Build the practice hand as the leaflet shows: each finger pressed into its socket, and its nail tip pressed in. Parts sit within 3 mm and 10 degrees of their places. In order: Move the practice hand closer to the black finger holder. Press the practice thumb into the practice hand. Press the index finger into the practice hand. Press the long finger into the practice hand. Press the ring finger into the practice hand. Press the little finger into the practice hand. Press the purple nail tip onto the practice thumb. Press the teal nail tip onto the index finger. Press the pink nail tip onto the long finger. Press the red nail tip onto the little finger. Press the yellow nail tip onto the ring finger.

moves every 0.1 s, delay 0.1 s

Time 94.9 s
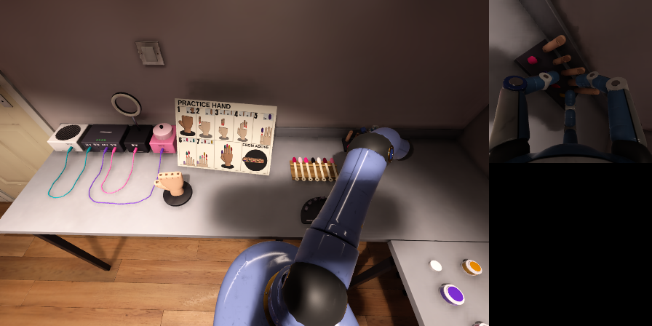C550 R640674432509557581590460519019t500476642i512507638m487507638e575598341 E489551

R500482500t500485504i521513507m479512507e500482500
R500486500e501485500
Re501492500
R500499500i502501500m498501500
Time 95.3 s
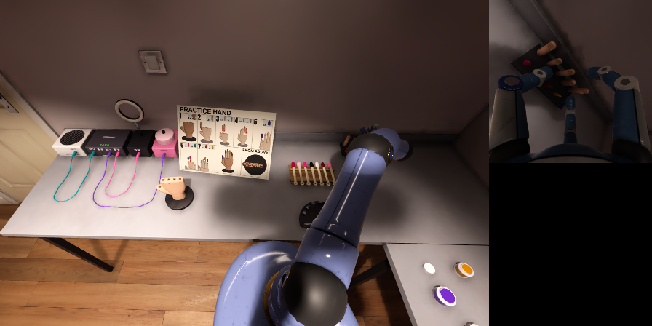C550 R640675432509557581590460519064t500459647i534520647m465520647e576599341 E489551

hold
hold
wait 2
R498499501
R496499501 B500499498
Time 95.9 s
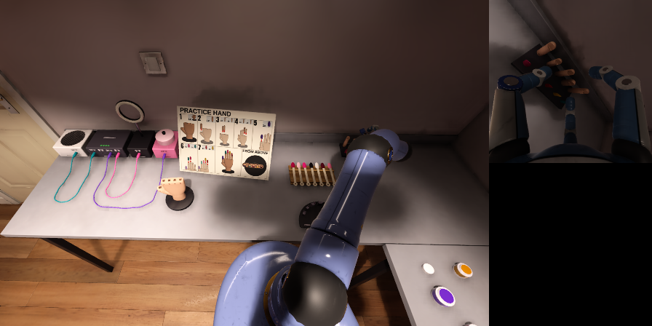C550 R640676432509557581590460519065t500459647i535520647m465520647e576599341 E489551

R494500502500499500500 B500498496
R492500503 B500498495
R489499504500499500500 B501497494
R486499504500498500500 B501496492
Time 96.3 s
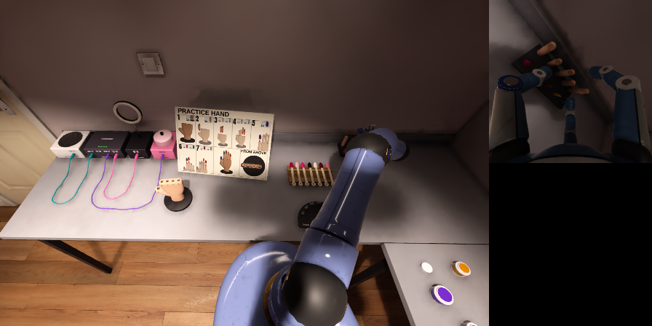C550 R637676433508557581589460519065t500459647i535520647m465520647e574598341 E489551

R484501505500498500500 B501496490
R482500506500498500500 B501495489
R479499507500497500500 B501494488
R477500507500497500500 B501494487
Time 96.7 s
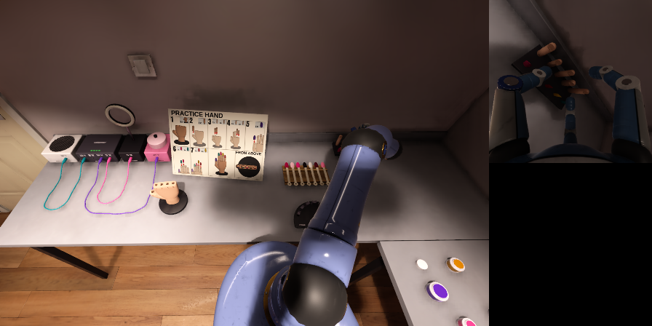C550 R630675435506557582589459522065t500459647i535520647m465520647e571595343 E489551

R475500507500497500500 B501494485
R472499508500496500500 B501493484
R471500508500496500500 B501492483
R469500507500496501500 B501492482
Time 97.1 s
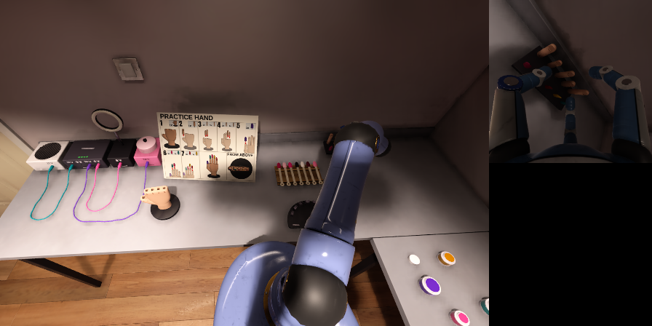C550 R619675438502557582587459526065t500459647i535520647m465520647e566592344 E489551

R466500507500496501500 B501491481
R465499507499496500500e480493506 B501491480
R465500507499496500500 B501491479
R462500507500495500500 B501490478
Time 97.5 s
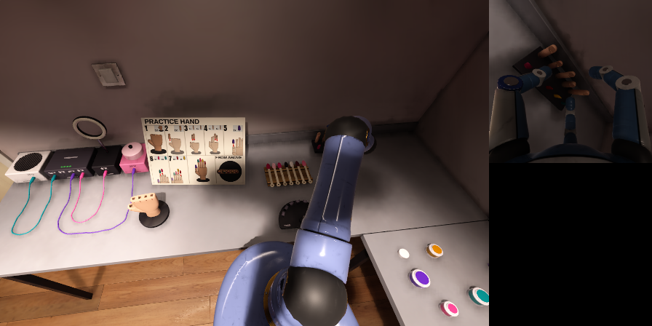C550 R604676441497557582586460531065t500459647i535520647m465520647e558589346 E489551

R461500507500495500500 B502490478
R460500506500495500500 B502490477
R457500505500495500500 B501489477
R459499504500495500500 B501489477
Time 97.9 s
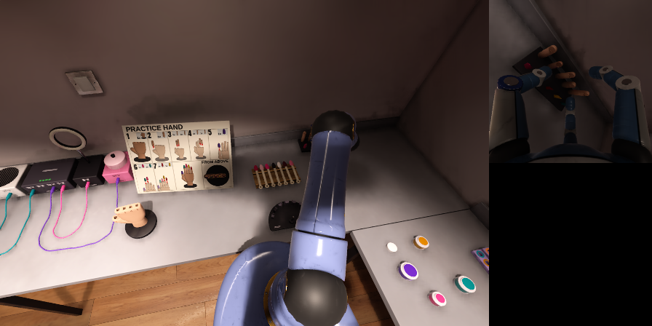C550 R586676444491557582583459537065t500459647i535520647m465520647e551586347 E489551

R459499503500495500500 B502489476
R457500503500495500500 B502489476
R457500503500495501500 B502489476
R457500501500495501500 B501489476
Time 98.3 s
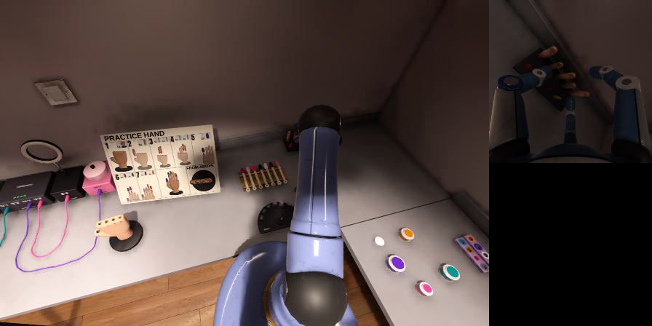C550 R567676445486557581580459543065t500459647i535520647m465520647e542583348 E489551

R458500500499495500500 B501489476
R458499499500495500500 B502489476
R458500499500495500500 B502489476
R459501498500495500500 B501490477
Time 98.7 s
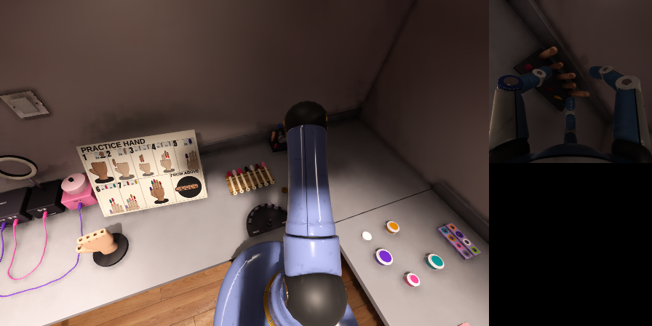C550 R548676445479557580577459549065t500459647i535520647m465520647e533580347 E489551

R461499497500495500500 B501490477
R461499497500495500500 B502490478
R463500497499495500500 B502490479
R464500496500495500500 B501491479
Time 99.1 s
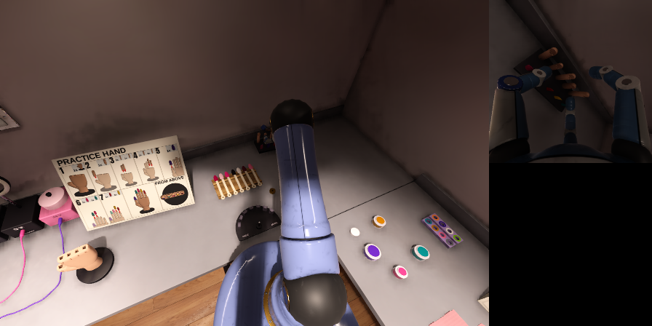C550 R530676444473557578573459555065t500459647i535520647m465520647e525579346 E489551

R465499494500496500500 B501491480
R466500494500496500500 B501491481
R468500495500496500500 B501492482
R471500495500497500500 B501492483
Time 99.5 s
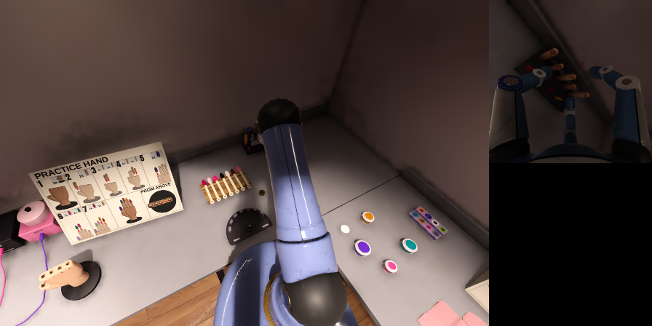C550 R514676442469557576569459560065t500459647i535520647m465520647e518577345 E489551

R472500495500497500500 B501493484
R475500495500497500500 B501493485
R477499495500497500500 B501494487
R480499495500497501500 B501495488
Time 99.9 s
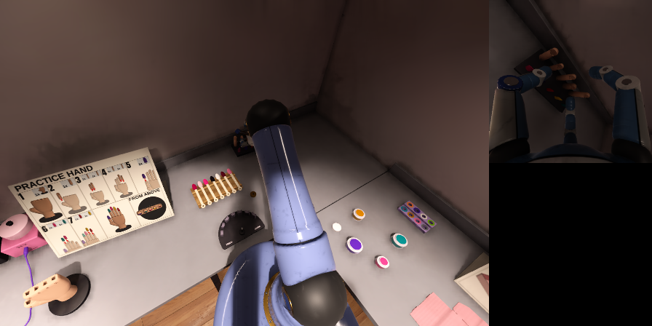C550 R501676439465557574566459563065t500459647i535520647m465520647e512576343 E489551

R482500495 B501495489
R484500496500498500500 B501495491
R487499497 B501496492
R489499497500499500500 B500497493
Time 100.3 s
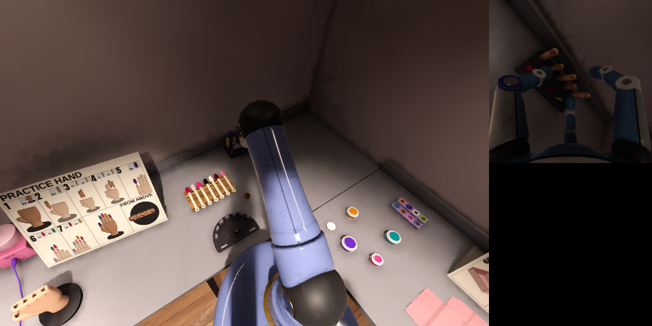C550 R494676437462557573564460565065t500459647i535520647m465520647e509576341 E489551

R492500498500499500500 B500498495
R495500498 B500499497
R496500499500499500500
hold
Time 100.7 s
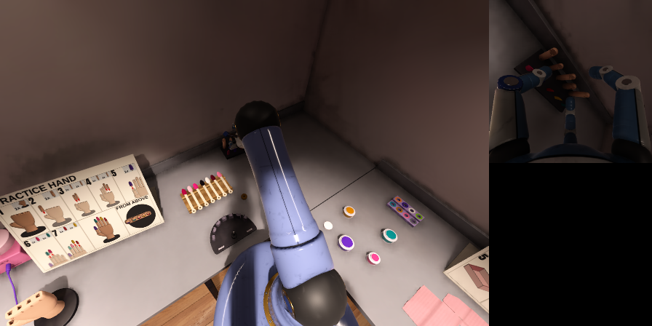C550 R490676436461557572563460566065t500459647i535520647m465520647e507576341 E489551

hold
hold
R501502500497500499500t500505500i496497500m504498500
R502504500494500497500t500511500i491495500m509495500
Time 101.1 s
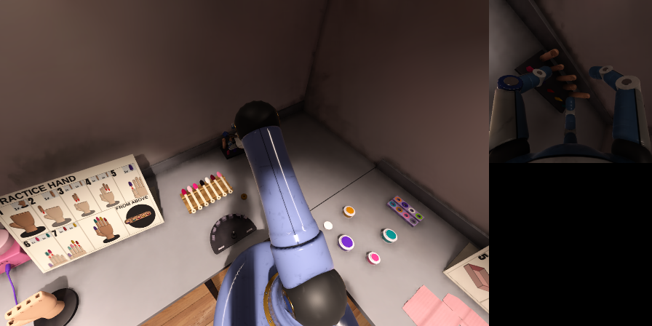C550 R489676436461558572563460567065t500459647i535520647m465520647e507576341 E489551

R503506500492500496500t500504499i494497499m506497499
R504507500491500495500t500513496i483490494m517490494
R504506500491500495500t500503500i497498500m503498500
R504506500491500495500t500508498i491495497m509495497
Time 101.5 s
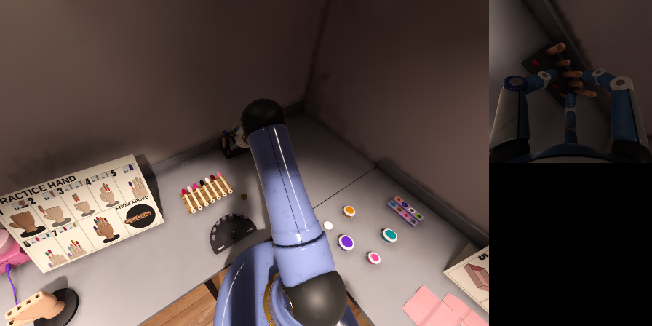C550 R491679436465568564560464571037t500472645i522513644m478513644e510575341 E489551

R504507500491500496500t500497502i505503503m495503503
R504507500491500496500
R504507501491499495500m495503502
R504507500491499495500
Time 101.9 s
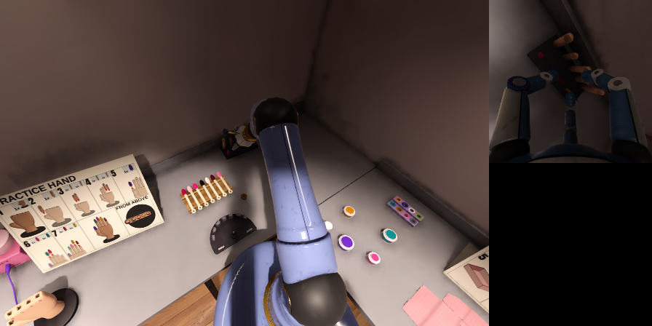C550 R492682436470578555558470576042t500470647i525514647m475514646e516576343 E489551

R503507499491500495500i501500500
R504507500491501495500
R504507501491500495500
R504507500491500495500
